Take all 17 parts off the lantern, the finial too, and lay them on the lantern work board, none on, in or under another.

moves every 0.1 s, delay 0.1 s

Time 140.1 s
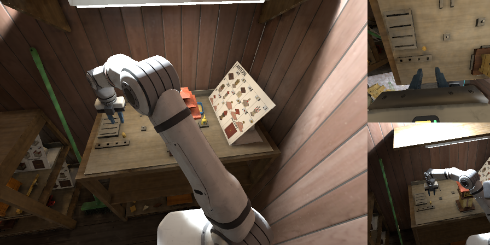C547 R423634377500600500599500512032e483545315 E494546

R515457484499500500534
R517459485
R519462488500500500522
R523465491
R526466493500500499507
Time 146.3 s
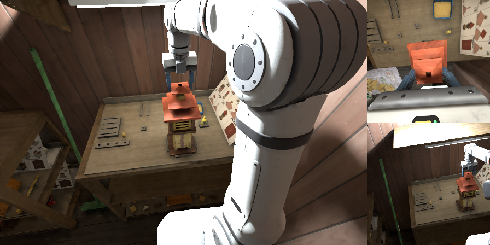C547 R497587375501600501599499512069e525517287 E494546

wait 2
R499494500
R496488499
R486488497
R476491494
R468495493
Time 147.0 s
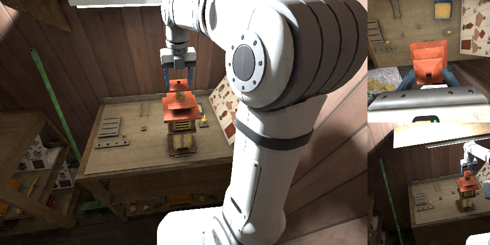C547 R495584374501600501599499512069e525517287 E494546

R467496494
R470497495
R475497495
R482498496
R488498497
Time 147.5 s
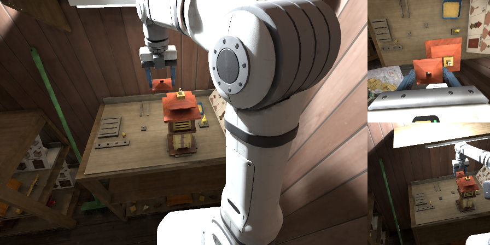C547 R480582372501600501599499512069e521518288 E494546

R494499498
R497499499
hold
hold
R492506500
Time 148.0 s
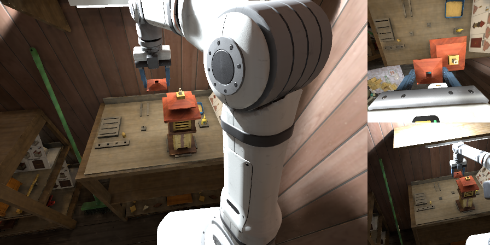C547 R476581371501600501599499512069e520518289 E494546

R483513499
R472521499
R466525498
R463527498
R462527497
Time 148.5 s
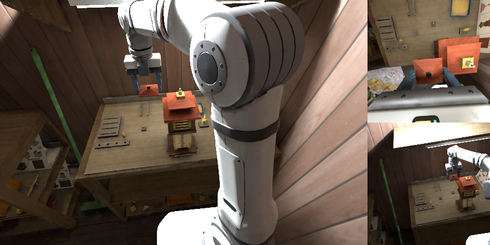C547 R466588370501600500599499512069e515520292 E494546

R462527497
R462526498
R463527498500499501500
R464528499
R466529501
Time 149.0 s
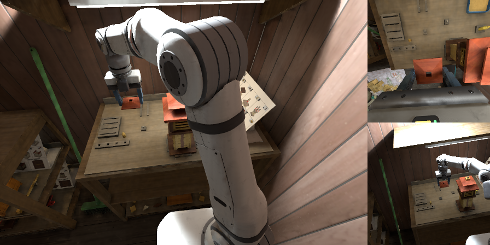C547 R447602369501600500599499512069e504525299 E494546

R470529506
R475530512
R480530518
R484530525
R488530530
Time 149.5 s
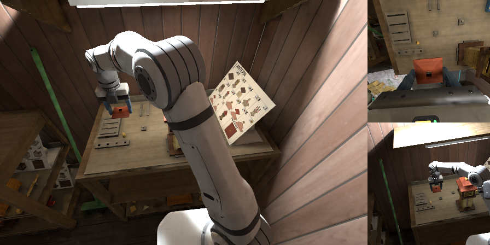C547 R433618374501600500599499513069e492534308 E494546

R490532532
R491533533
R491533533
R491532533
R491531531
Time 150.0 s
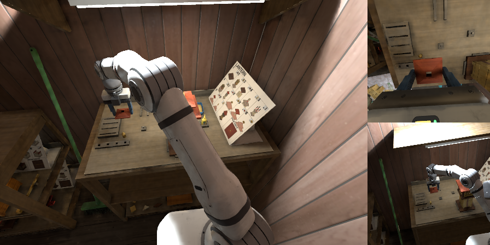C547 R427634390500600500599500513069e484549322 E494546

R490531529
R491534526
R494538522
R497541515
R499542509
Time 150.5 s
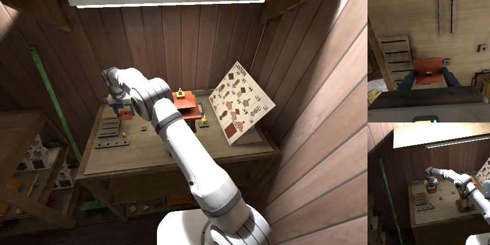C547 R423652404501600500599499513069e478569334 E494546

R501541504
R502537501
R501528500
R500519499
R499510499
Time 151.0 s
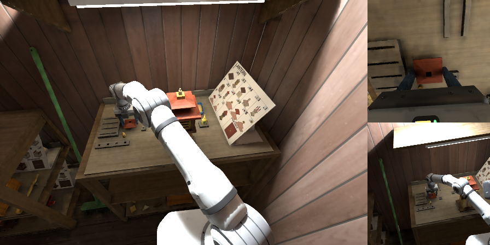C547 R423671407500600500599500513069e476579338 E494546

R500503499
R500499500
hold
hold
R500501499
R500502499
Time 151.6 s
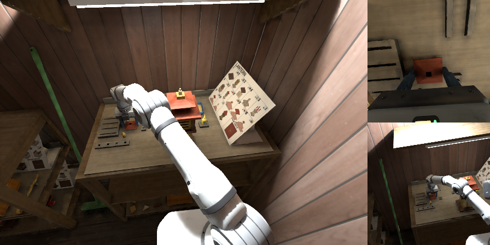C547 R423674407500600500599500513069e476581338 E494546

R500503499
R500503500
R500503500
R500503500
R500503500
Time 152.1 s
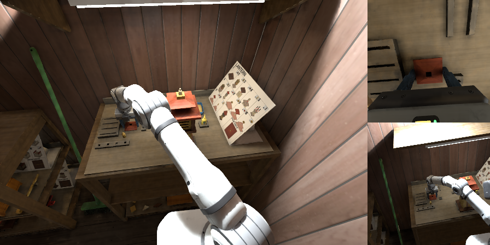C547 R423675407500600500599500513069e475581338 E494546

R500503500
R500503500
R500503499
R500500500
hold
hold
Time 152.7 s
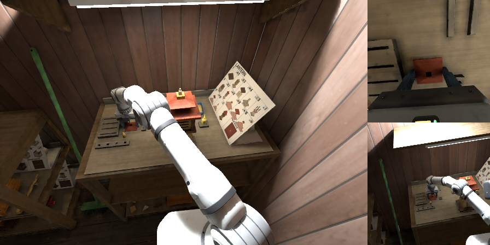C547 R423676407500600501599500513069e475582338 E494546

hold
hold
hold
R500500499500500500514
R500500499500500500510
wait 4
R500490500
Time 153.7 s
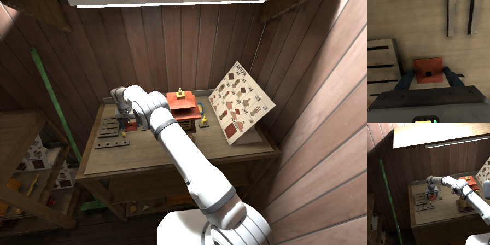C547 R423676406500600500599500513079e475582338 E494546

R500478500
R501464500
R502458498500500500503
R503456493
R505457486500500500496
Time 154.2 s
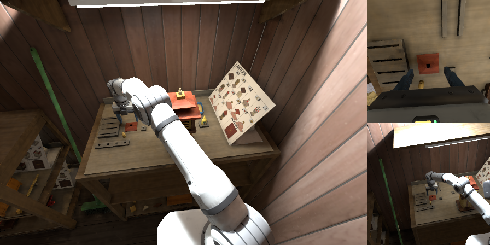C547 R423662406500600500599500513079e477575336 E494546

R507459478500500500496
R509462473
R509464471500500500496
R509464470500500499496
R509463470
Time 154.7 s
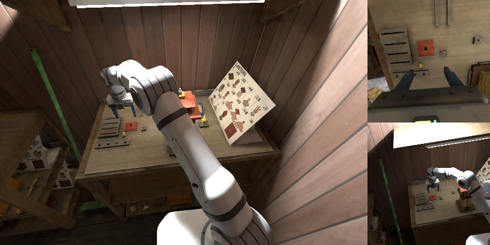C547 R427642394500600501599500513075e482556326 E494546

R509463470499500500496
R510464471499500500496
R510465470
R510465470500500500496
R511465471500500500496
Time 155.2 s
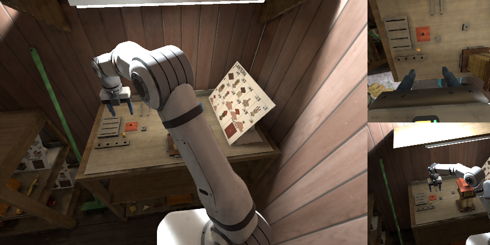C547 R432624379500600501599500513070e489539313 E494546

R514465476
R517467482499500499496
R523470488499500499496
R529472494
R536473499500500500496
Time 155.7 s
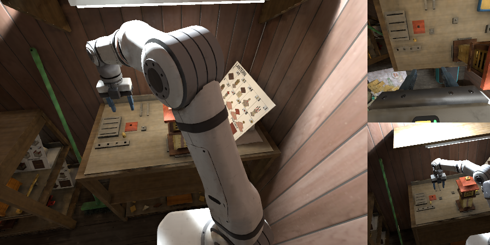C547 R441607369501600501599499513062e499528301 E494546

R540474503
R541474504500500500496
R541475504
R540475503500500500496
R539475503
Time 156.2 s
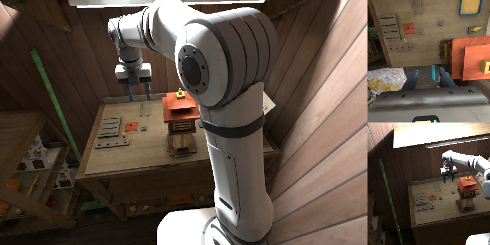C547 R461594370500600501599500513050e511522294 E494546

R540477503
R541481505
R543488506
R543493507
R540497507499501499503
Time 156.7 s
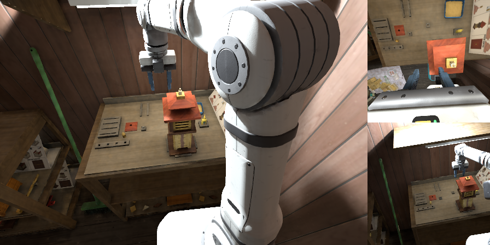C547 R482585372499600501599500513050e521518288 E494546

R535500506
R527502505
R520501503501500499495
R511500502
R504500501500500500500
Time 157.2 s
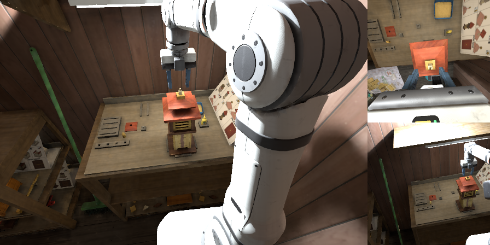C547 R496585374500600501599500512053e525517286 E494546

hold
R500500500
hold
hold
hold
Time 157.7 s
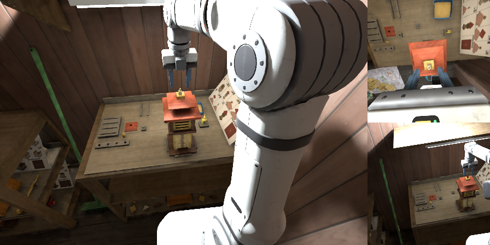C547 R497585374500600500599500512048e525517286 E494546

R500504500
R500508500500500500497
R501513501500499500507
R501517501500499500506
R500519500500499500500
R499518499500499500507
